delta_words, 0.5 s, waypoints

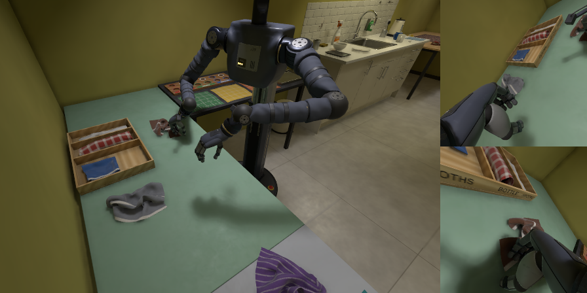R -238 715 1052, 8 99 6, -94 6 32, 37, tips 15 3 124, 21 55 125, 4 56 126, -12 56 122, -28 77 110. L -34 550 649, -7 100 -4, 100 8 5, 34, tips 15 -22 124, 21 -71 125, 4 -71 125, -13 -72 122, -28 -73 109. Base. Camera 732, 1 61 79, 100 -2 0

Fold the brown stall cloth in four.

R right 40 near 40 tipnear 1 ccw 8 open 1t500500500i500501501m500501500r500501500l500501499 L left 1 up 1 near 1 close 1t500500500i500500500m500500500r500500500l500500500 B500500500
